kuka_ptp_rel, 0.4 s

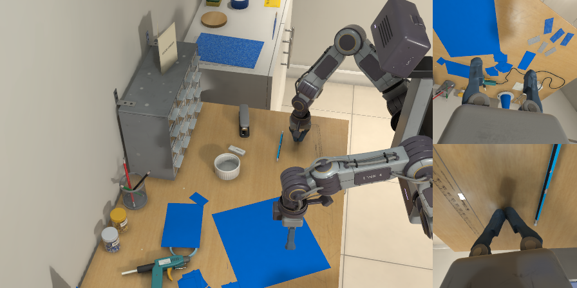R joints 136 32 -3 113 21 -17 57, 338 -352 23, 0 0 -100, 100 2 0, 0. L joints 159 2 -7 86 -1 -73 -6, 426 268 306, 0 0 -100, 0 100 0, 72. Torso joints 380. Base. Camera 554 1058 1400, 4 -71 -71, -100 -4 -2

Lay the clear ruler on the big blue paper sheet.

R: PTP_REL {A1 3.30, A2 1.92, A3 -3.20, A4 5.56, A5 0.01, A6 3.68, A7 -0.82}
R: GRIP(0.4)
L: PTP_REL {A1 0.03, A2 0.00, A3 -0.01, A4 0.05, A5 0.00, A6 0.01, A7 -0.01}
